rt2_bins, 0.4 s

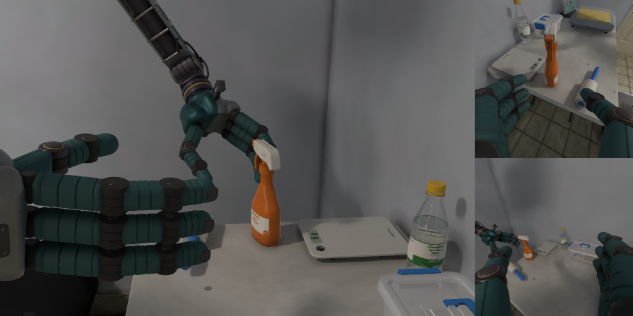R 647 -215 327, 85 53 -7, 52 -85 -10, 202, tips 0 -119 232, 37 116 235, 0 116 235, -37 116 235. L 809 323 125, 32 -76 -57, -92 -40 2, 128, tips 0 81 232, 37 -76 235, 0 -76 235, -37 -76 235. Camera 716 -768 553, 8 94 -34, 100 -9 0

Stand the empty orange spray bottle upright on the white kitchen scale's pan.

0 127 127 128 128 128 128 0 128 128 128 128 128 128 128 128 128 128 128 128 138 118 115 129 129 124 90 128 134 128 128 123 128 128 123 128 128 123 128
